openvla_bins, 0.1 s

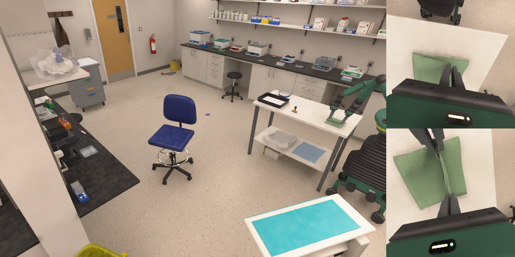R 1500 -120 2450, -11 86 51, -76 26 -59, 4. L 1583 -69 2366, -20 77 60, -76 26 -59, 8. Base. Camera 1261, 0 -84 -54

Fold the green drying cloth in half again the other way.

126 130 128 128 128 129 7 126 130 127 128 128 129 19 128 128 128
